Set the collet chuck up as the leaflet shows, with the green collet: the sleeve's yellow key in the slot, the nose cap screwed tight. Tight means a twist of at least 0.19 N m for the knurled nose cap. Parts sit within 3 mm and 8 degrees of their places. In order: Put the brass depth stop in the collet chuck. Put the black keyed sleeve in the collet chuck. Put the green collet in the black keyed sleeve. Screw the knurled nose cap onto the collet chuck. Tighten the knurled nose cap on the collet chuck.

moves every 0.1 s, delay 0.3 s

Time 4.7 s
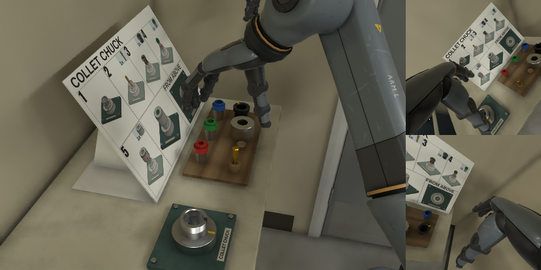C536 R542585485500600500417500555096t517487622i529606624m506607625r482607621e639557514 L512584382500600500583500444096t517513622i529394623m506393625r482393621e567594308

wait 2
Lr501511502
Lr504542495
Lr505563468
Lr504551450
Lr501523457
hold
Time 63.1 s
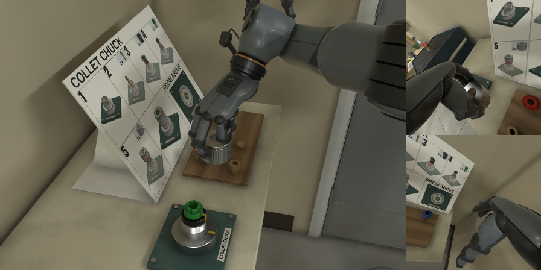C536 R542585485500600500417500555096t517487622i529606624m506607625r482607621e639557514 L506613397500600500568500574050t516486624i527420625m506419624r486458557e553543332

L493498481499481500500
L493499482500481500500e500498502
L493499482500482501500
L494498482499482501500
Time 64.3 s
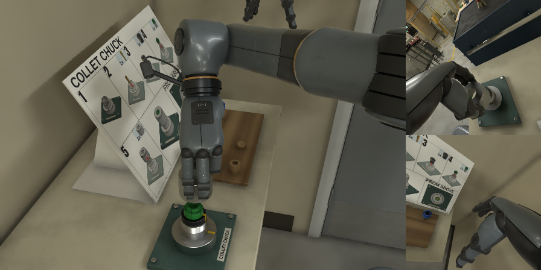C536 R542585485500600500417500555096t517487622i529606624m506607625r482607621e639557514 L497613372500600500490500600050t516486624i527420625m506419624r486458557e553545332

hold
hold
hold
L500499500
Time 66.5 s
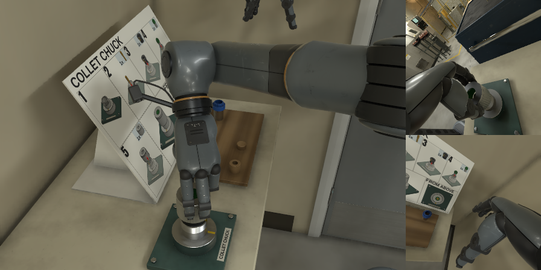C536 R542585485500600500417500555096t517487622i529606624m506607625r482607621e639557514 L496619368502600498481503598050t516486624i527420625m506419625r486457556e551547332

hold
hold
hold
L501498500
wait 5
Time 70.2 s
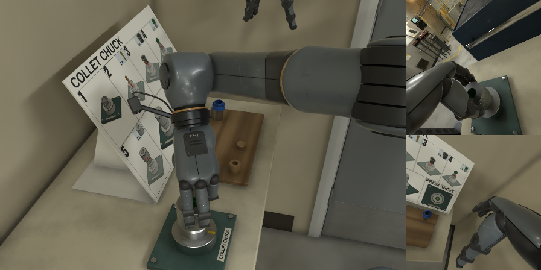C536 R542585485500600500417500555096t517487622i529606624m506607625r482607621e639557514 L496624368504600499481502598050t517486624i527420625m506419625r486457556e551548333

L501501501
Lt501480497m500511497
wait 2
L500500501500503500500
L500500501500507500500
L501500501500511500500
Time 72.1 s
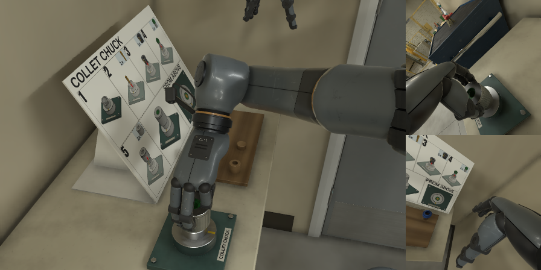C536 R542585485500600500417500555096t517487622i529606624m506607625r482607621e639557514 L496625368503600498536501593050t516486624i527419625m506419625r486457556e556548323

L501501501500515500500
L501501501500515500500
L501501500500515500500
L501501500500512500500
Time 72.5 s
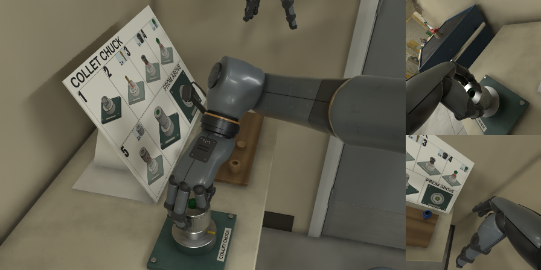C536 R542585485500600500417500555096t517487622i529606624m506607625r482607621e639557514 L496625368502600497557501582050t516486624i527420625m506419625r486457556e560549318

L500501500500508500500
L500501500500504500500
hold
hold
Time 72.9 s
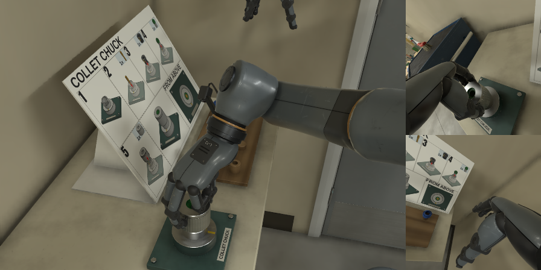C536 R542585485500600500417500555096t517487622i529606624m506607625r482607621e639557514 L497625368501600497573501568050t516486624i527419625m506419625r486457556e563550314

L501501500500503500500
L501501500500507500500
L501501500500510500500
L501501500500513500500
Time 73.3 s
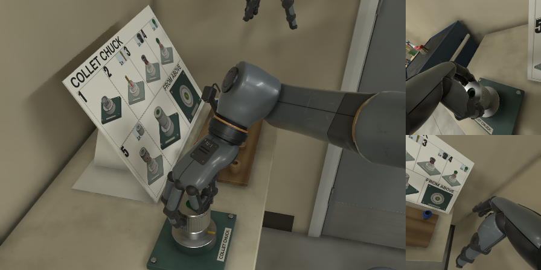C536 R542585485500600500417500555096t517487622i529606624m506607625r482607621e639557514 L497625368501600497575501566050t516486624i527420625m506419625r486457556e564550313

L500501500500515500500
L500501500500515500500
L500501500500514500500
L500501500500514500500
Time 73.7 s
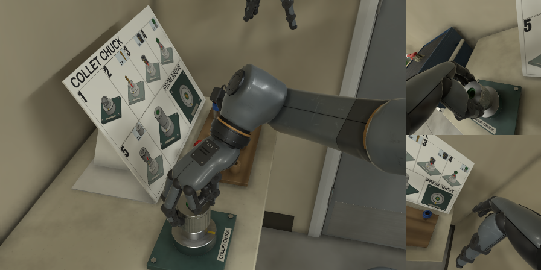C536 R542585485500600500417500555096t517487622i529606624m506607625r482607621e639557514 L497625368501600496584501554050t516486624i527420625m506419625r486457556e567550310

L500500500500515500500
L500500499500515500500
L500501499500514500500
L500501500500514500500
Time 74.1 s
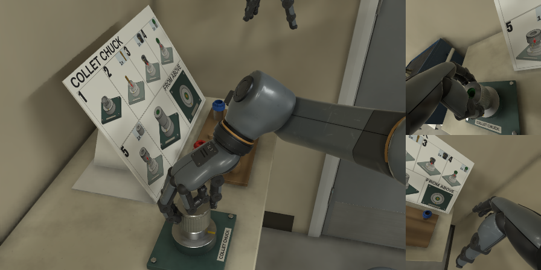C536 R542585485500600500417500555096t517487622i529606624m506607625r482607621e639557514 L497625368500600496594501534050t516486624i527420625m506419625r486457556e571551306

L500501499500515500500
L500501499500515500500
L500501499500514500500
L500501499500514500500
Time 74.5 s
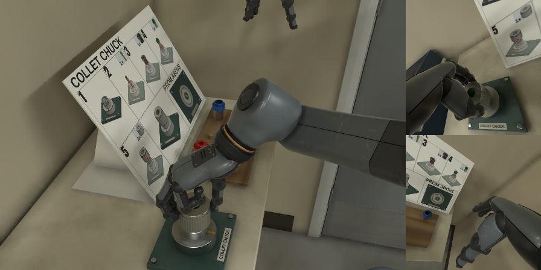C536 R542585485500600500417500555096t517487622i529606624m506607625r482607621e639557514 L497625368499600496599501512050t516486624i527420625m506419625r486457556e576551303

L500501499500514500500e508505494
L500501499500515501500
L500501499501515501500
L500501499500514500500
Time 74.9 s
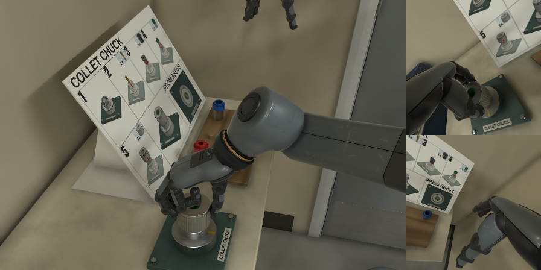C536 R542585485500600500417500555096t517487622i529606624m506607625r482607621e639557514 L497625368499600496599501489050t516486624i527420625m506419625r486457556e580552300

L500502500500514500500
L500502499500514500500
L500501499500515500500
L499502499500515500500
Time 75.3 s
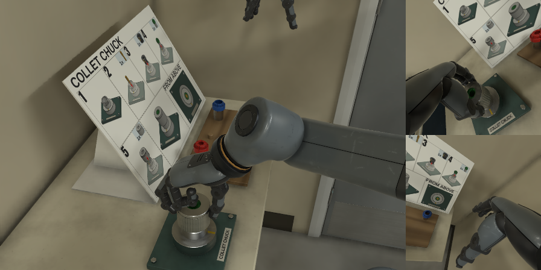C536 R542585485500600500417500555096t517487622i529606624m506607625r482607621e639557514 L497625368497600497595502467050t516486624i527420625m506419625r486457556e583553298

L499502499500514500500
L500501499500514500500
L500502499500515500500
L500502498500514500500
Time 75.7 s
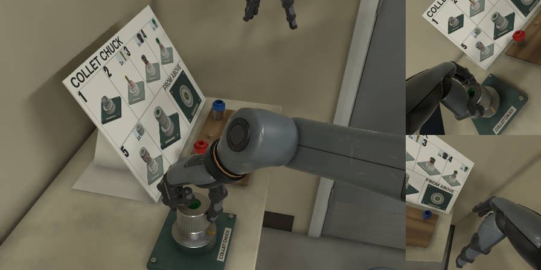C536 R542585485500600500417500555096t517487622i529606624m506607625r482607621e639557514 L497625368497600498585502447050t516486624i527420625m506419625r486457556e584553298

L500501498500511500500
L500501499500508500500
hold
hold
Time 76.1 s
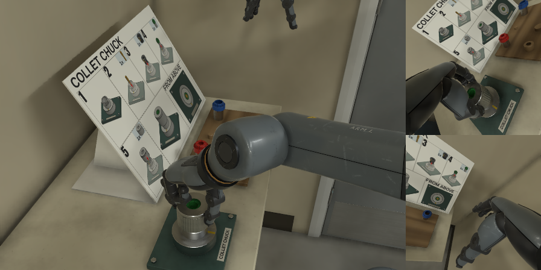C536 R542585485500600500417500555096t517487622i529606624m506607625r482607621e639557514 L497625368496600498571502430050t516486624i527420625m506419625r486457556e584553298

hold
L499501499500504499500
L499501499500507499500
L499501499500511500500
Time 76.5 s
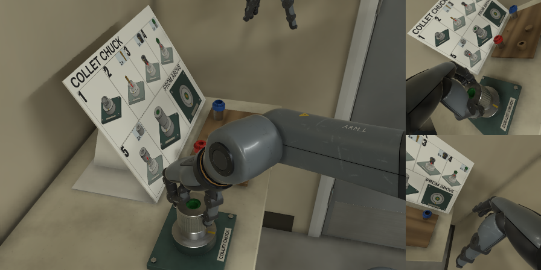C536 R542585485500600500417500555096t517487622i529606624m506607625r482607621e639557514 L497625368496600499566502425050t516486624i527420625m506419625r486457556e583553298

L499502499500514500500
L499501499500515500500
L499501499500515500500
L499501499500515500500
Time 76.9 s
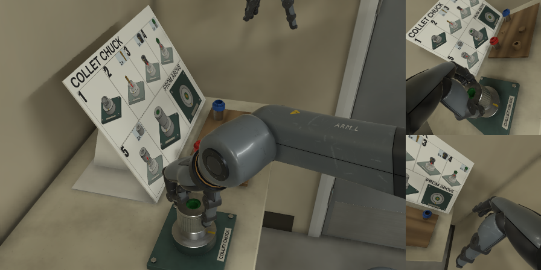C536 R542585485500600500417500555096t517487622i529606624m506607625r482607621e639557514 L497625368496600499558501418050t517486624i527420625m506419625r486457556e582552299

L499501499500515500500
L499501499500515500500
L499501499500515500500
L499501499500516500500
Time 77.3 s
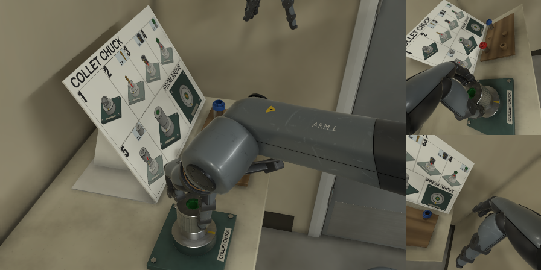C536 R542585485500600500417500555096t517487622i529606624m506607625r482607621e639557514 L497625368496600500538502407050t517486624i527420625m506419625r486457556e579552301

L499501499500516500500
L499501499500515500500
L499501500500515499500
L499501500500515499500
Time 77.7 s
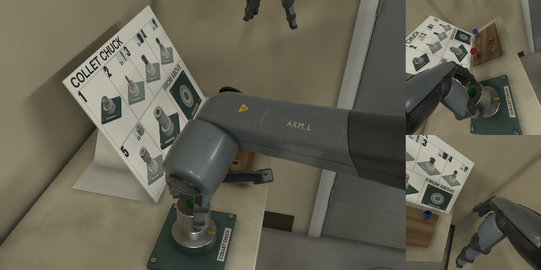C536 R542585485500600500417500555096t517487622i529606624m506607625r482607621e639557514 L497625367496600501515502401050t517486624i527420625m506419625r486457556e574551304

L499501500500515500500
L499501499500515500500
L499501499500515500500
L499501500500516500500
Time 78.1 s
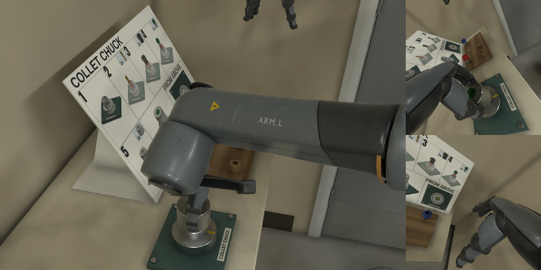C536 R542585485500600500417500555096t517487622i529606624m506607625r482607621e639557514 L497625367496600502492502400050t517486624i527420625m506419625r486457556e569549308

L499501500500516499500e486497516
L499501500500515499500
L499501500499515500500
L499501500499515500500t500480497i500510499m500510498
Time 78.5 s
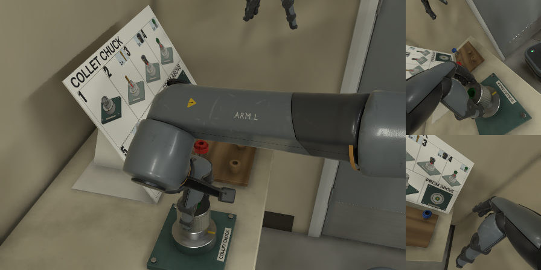C536 R542585485500600500417500555096t517487622i529606624m506607625r482607621e639557514 L497625367496600503469502405050t517486624i527420625m506419625r486457556e564549313

L498501500500515500500
L498501500500512500500
L499501500500509499500
hold
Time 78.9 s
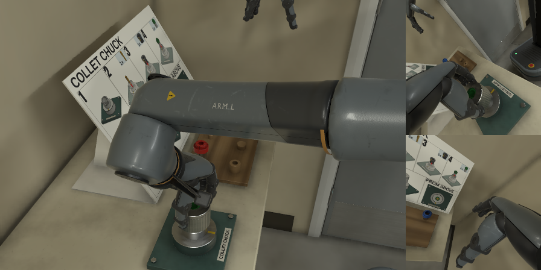C536 R542585485500600500417500555096t517487622i529606624m506607625r482607621e639557514 L497625367497600503449501414050t517486624i527420625m506419625r486457556e559548319

hold
hold
L499501500500504500500
L499501500500507500500
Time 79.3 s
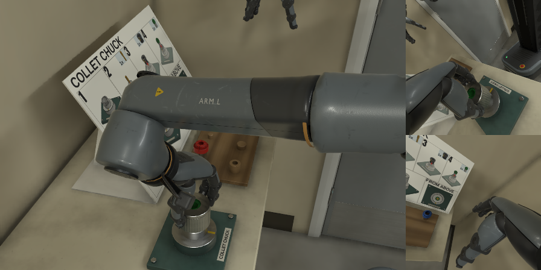C536 R542585485500600500417500555096t517487622i529606624m506607625r482607621e639557514 L497625367498600504437502422050t516486624i527419625m506419625r486457556e557549322

L499501500499511500500e493499511
L499501500499514500500
L499501500500515500500
L499501500500515500500
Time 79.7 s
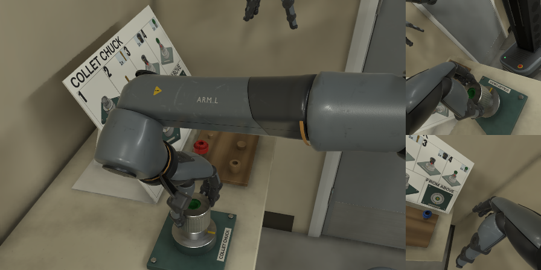C536 R542585485500600500417500555096t517487622i529606624m506607625r482607621e639557514 L497625367498600504433502426050t516486624i527419625m506419625r486457556e556549323

L499501500499515500500
L499501500499515499500
L499501501499516499500
L499501500499516500500e494500513
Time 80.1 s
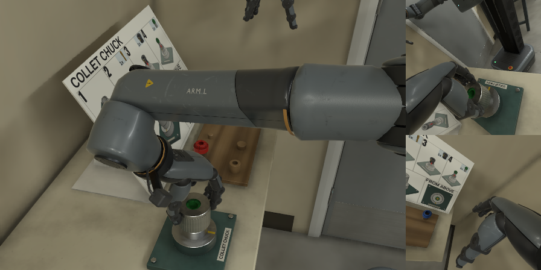C536 R542585485500600500417500555096t517487622i529606624m506607625r482607621e639557514 L497625367499600505419502442050t516486624i527419625m506419625r486457556e553549328

L499501500500515500500
L499501501500514500500
L499501501499512500500
L500501502499509500500
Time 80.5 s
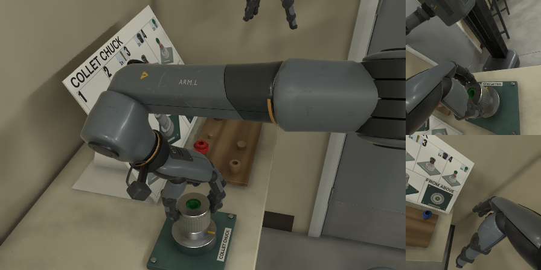C536 R542585485500600500417500555096t517487622i529606624m506607625r482607621e639557514 L497625367500600504407502462050t516486624i527419625m506419625r486457556e550550333

L500501502500505500500
hold
hold
L500501501499503500500
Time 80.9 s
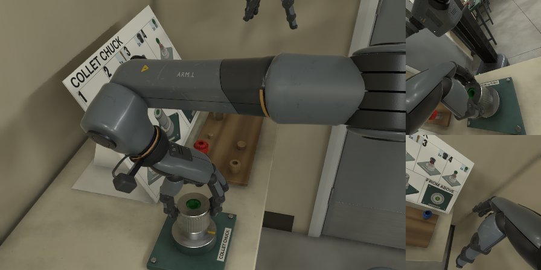C536 R542585485500600500417500555096t517487622i529606624m506607625r482607621e639557514 L497625367500600504402501479050t516486624i527419625m506419625r486457556e549551336

L500501501499506500500
L500501501500510500500
L500501501500513500500
L500501501499513500500
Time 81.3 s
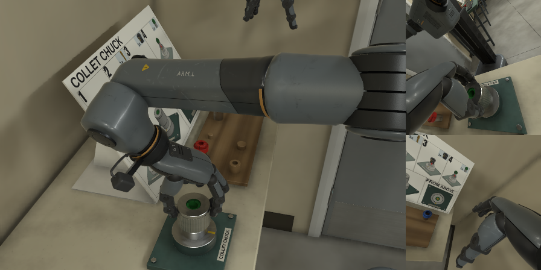C536 R542585485500600500417500555096t517487622i529606624m506607625r482607621e639557514 L497625367500600504402501483050t516486624i527419625m506419625r486457556e549551336

L500501501499513500500e498498508
L500501501500514500500
L500501501500514500500
L500501501499514500500
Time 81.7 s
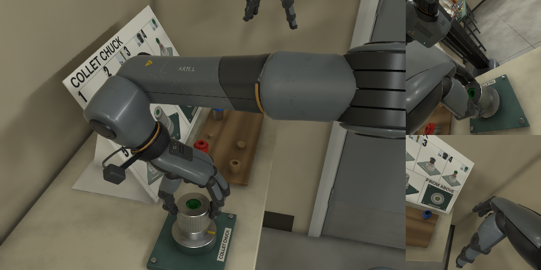C536 R542585485500600500417500555096t517487622i529606624m506607625r482607621e639557514 L497625367501600504400501499050t516486624i527420625m506419625r486457556e548551338

L500501501499514500500
L500501501499514500500
L500501501500514500500
L500501501500514500500
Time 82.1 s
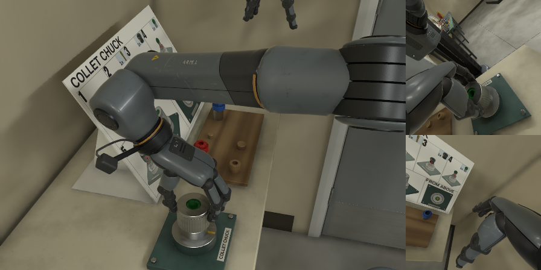C536 R542585485500600500417500555096t517487622i529606624m506607625r482607621e639557514 L496625367502600504402501520050t516486624i527420625m506419625r486457556e547551340

L500501501499514500500e499497504
L500501502499511500500
L500500501500508500500
hold
